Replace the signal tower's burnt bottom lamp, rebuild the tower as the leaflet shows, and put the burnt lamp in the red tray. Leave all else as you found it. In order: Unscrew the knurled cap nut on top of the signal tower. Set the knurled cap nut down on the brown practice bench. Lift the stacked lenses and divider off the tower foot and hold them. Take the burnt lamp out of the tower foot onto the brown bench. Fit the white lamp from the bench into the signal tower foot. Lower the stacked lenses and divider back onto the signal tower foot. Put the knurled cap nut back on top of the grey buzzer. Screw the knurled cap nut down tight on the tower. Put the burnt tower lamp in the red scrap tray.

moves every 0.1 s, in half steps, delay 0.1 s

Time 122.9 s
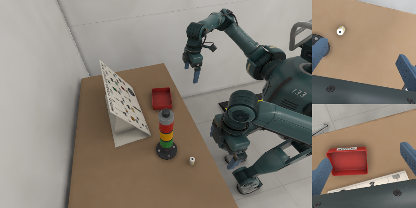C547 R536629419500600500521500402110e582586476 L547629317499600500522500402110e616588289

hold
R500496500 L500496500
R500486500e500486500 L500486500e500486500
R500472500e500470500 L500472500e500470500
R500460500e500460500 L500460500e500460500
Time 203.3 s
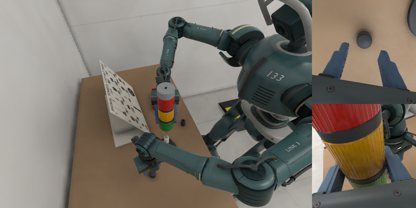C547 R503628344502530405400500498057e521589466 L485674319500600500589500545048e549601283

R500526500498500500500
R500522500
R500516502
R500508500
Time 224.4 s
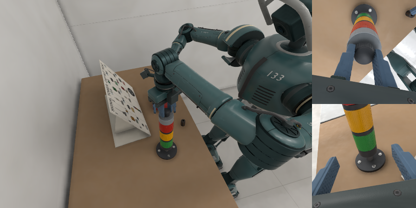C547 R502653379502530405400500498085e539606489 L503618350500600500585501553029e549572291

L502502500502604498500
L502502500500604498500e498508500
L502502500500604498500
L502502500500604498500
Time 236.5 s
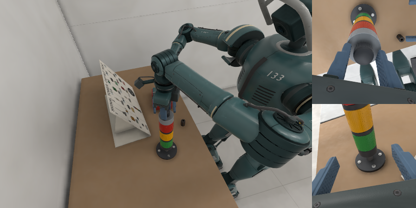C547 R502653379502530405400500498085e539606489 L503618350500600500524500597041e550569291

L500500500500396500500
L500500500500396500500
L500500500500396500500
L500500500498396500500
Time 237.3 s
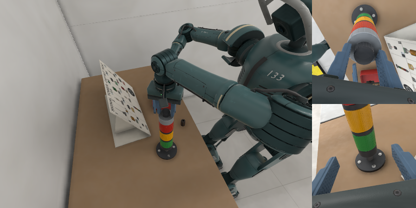C547 R502653379502530405400500498085e539606489 L503618350500600500402500522041e553561294

L500500502498398500500
L500500500498432500500
L500500500500472500500
hold
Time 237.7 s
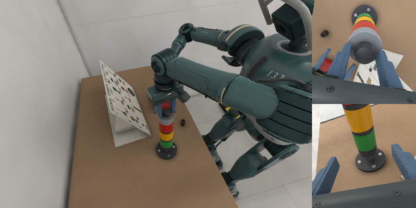C547 R502653379502530405400500498085e539606489 L503618350500600500411500455041e555557296

hold
L500500500500502500478
hold
hold
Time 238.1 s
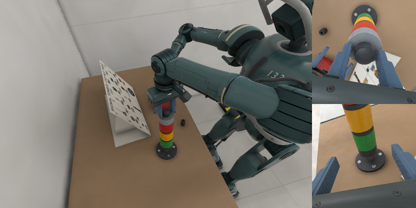C547 R502653379502530405400500498085e539606489 L503618350500600500412500453035e555557296

hold
L502500500500502500500
L502500500500536500500
L502500500500578500500
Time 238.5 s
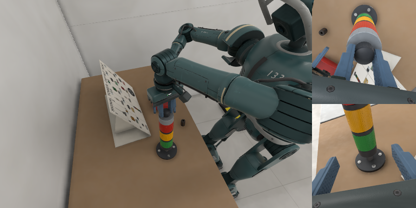C547 R502653379502530405400500498085e539606489 L503618350500600500411500454029e555557296

L502500500500600500500
L500500500502604500500
L500500500502604500500
L500500500502604500500
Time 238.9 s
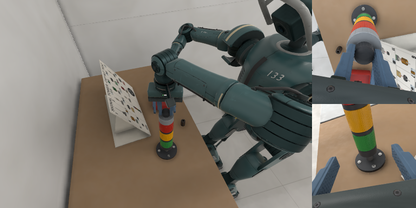C547 R502653379502530405400500498085e539606489 L503618350500600500402500520029e553562294

L500500500502604500500
L500500500502604500500
L500500500502604500500
L500500500502604500500
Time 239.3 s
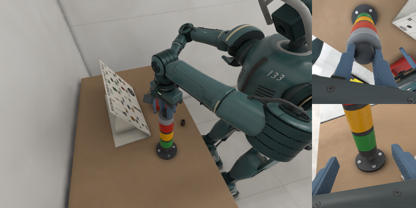C547 R502653379502530405400500498085e539606489 L503618350500600500445500584029e551566292

L500500502502606498500e496512499
L500500502502604498500
L500500502502606500500
L500500502502606500500
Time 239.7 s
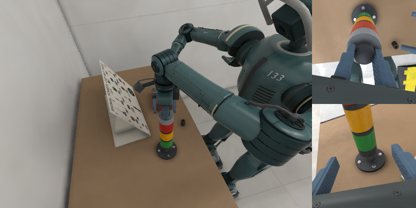C547 R502653379502530405400500498085e539606489 L503618350500600499521501598029e550569292

L500500502502606498500
L500500502502606498500
L500500502502604498500
L500500502502604498500
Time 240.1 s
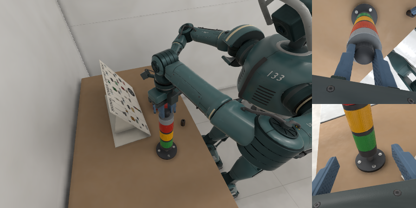C547 R502653379502530405400500498085e539606489 L503618350500600499585501553029e549573291

L500500502502606498500
L502500502502606498500
L502500502503604496500
L502500502500604498500
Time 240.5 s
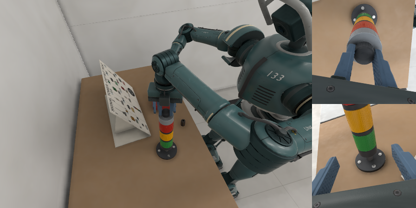C547 R502653379502530405400500498085e539606489 L503618350499600500597501476029e548576291

L502500502500606498500
L502500502500606498500e497504504
L502500502500606498500
L502500502500604498500
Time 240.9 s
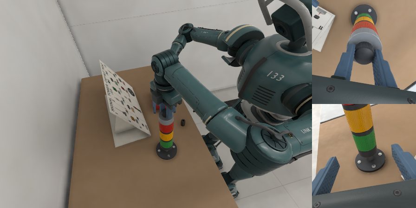C547 R502653379502530405400500498085e539606489 L503618350499600500551500414029e548579291

L502500502500604498500
L502500500500606498500
L502502500500606498500
L502502500500602498500
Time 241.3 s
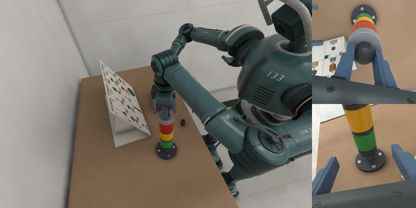C547 R502653379502530405400500498085e539606489 L503618350499600500474500403029e547581291

L502502500500568498500
L502500500500526498500
hold
hold
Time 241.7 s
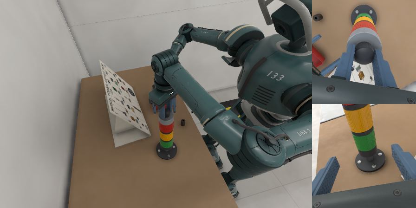C547 R502653379502530405400500498085e539606489 L503618350499600500431499428029e547582291

L502500500500500498512
hold
hold
hold
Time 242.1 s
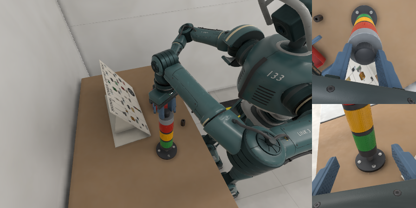C547 R502653379502530405400500498085e539606489 L503618350500600500430500428041e547582291

L500500500500484500500
L500500500500446500500
L500500500500414500500
L500500500500402500500
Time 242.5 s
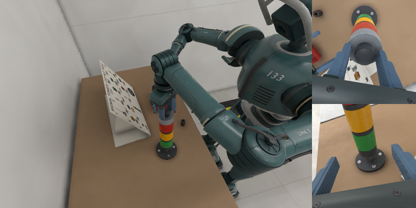C547 R502653379502530405400500498085e539606489 L503618350500600500445500417041e547582291

L500500500498400500500
L500500500498400500500e504484499
L500500500500400502500
L500500500500402502500
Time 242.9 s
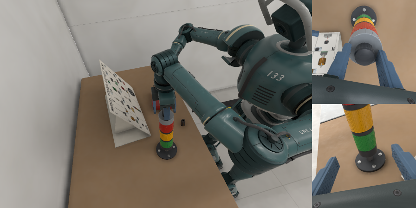C547 R502653379502530405400500498085e539606489 L503619350500600500517500401041e547580291

L500500500500400500500
L500500500500400500500
L500500500500402500500
L500500500500400500500
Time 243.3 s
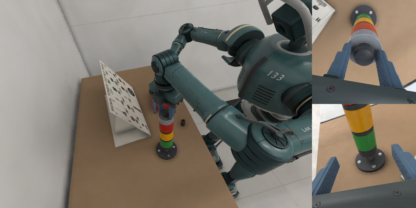C547 R502653379502530405400500498085e539606489 L503619350500600500580500440041e548578291

L500500500500400500500
L500500500500400500500
L500498500500416500500e506482501
L500498500500454500500
